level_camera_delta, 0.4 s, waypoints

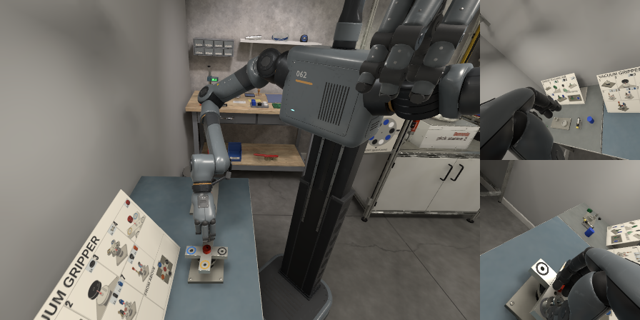R -76 591 525, 0 100 0, 15 0 -99, 24, tips 17 27 123, 25 67 124, 6 67 124, -13 40 67. L 178 41 263, 0 100 0, 74 0 67, 96, tips 17 13 122, 29 -106 123, 6 -107 125, -18 -107 121. Base. Camera 700, 2 51 86, 100 -4 0

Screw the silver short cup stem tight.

R497499502500432500501t500500500i500500500m500500500r500500500 L501500500 B500500500
